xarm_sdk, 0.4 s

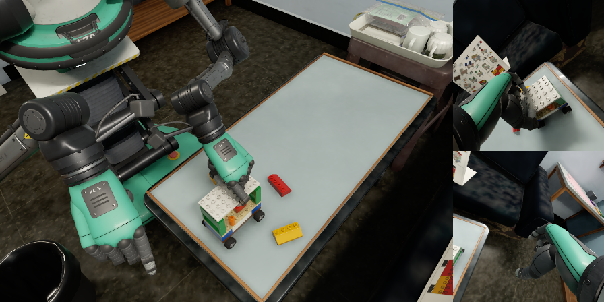R 574 -143 261, 0 0 -100, 98 -19 0, 53, tips 15 0 124, 15 93 125, 6 43 74, -10 40 66, -21 39 60. L 531 64 136, 0 0 -100, -100 0 0, 29, tips 17 -17 109, 16 -78 109, 6 -45 62, -10 -43 56, -22 -42 51. Camera 837 -145 699, -54 38 -76, 65 76 -8
right.set_servo_cartesian([573.7, -143.2, 260.9, 179.7, 0.2, 79.0])
right.set_gripper_position(468)
right.move_thumb(14.8, 0.4, 124.1)
right.move_index(15.2, 93.2, 125.3)
right.move_middle(6.4, 43.3, 73.9)
right.move_ring(-10.0, 40.2, 66.3)
right.move_little(-21.1, 39.3, 59.7)
left.set_servo_cartesian([531.5, 63.6, 135.6, 179.9, -0.3, -89.9])
left.set_gripper_position(258)
left.move_thumb(16.6, -17.1, 108.7)
left.move_index(15.8, -77.7, 109.0)
left.move_middle(6.2, -44.9, 62.4)
left.move_ring(-10.3, -42.8, 56.0)
left.move_little(-22.4, -42.2, 50.9)

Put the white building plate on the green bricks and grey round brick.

right.set_servo_cartesian([573.6, -143.1, 260.9, 179.7, 0.2, 79.0])
right.set_gripper_position(469)
right.move_middle(6.4, 43.5, 73.7)
right.move_ring(-10.1, 40.0, 65.8)
right.move_little(-21.5, 39.2, 59.2)
left.set_servo_cartesian([533.0, 64.4, 132.2, 179.9, -0.3, -89.9])
left.set_gripper_position(128)
left.move_thumb(16.9, -35.7, 102.5)
left.move_index(19.1, -58.6, 102.0)
left.move_middle(6.2, -44.9, 62.8)
left.move_ring(-10.4, -42.9, 56.5)
left.move_little(-22.0, -42.2, 50.9)
